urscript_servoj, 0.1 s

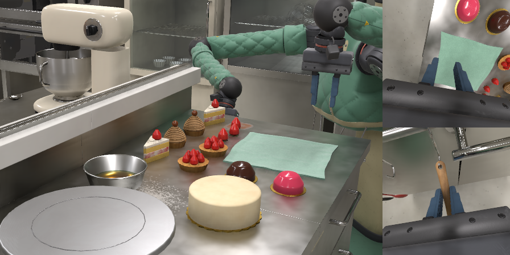R joints 81 34 -97 122 49 -59 -128, 669 74 740, 41 43 -81, 72 -69 0, 16. L joints 140 80 -123 88 98 -106 -122, 656 748 1069, 0 0 -100, 77 -64 0, 32. Torso joints 504. Camera 1344 1829 1402, -30 -90 -31, -95 30 3
servoj([1.4058, 0.5908, -1.6854, 2.1247, 0.8521, -1.0299, -2.2345]) # right
rq_move(218) # right
servoj([2.4365, 1.3896, -2.1397, 1.5435, 1.7023, -1.8525, -2.1296]) # left
rq_move(180) # left
set_torso([0.504])

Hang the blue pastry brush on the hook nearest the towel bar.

servoj([1.3232, 0.6257, -1.6646, 2.1494, 0.6363, -0.9461, -2.1667]) # right
rq_move(255) # right
servoj([2.4355, 1.3890, -2.1400, 1.5426, 1.7025, -1.8516, -2.1303]) # left
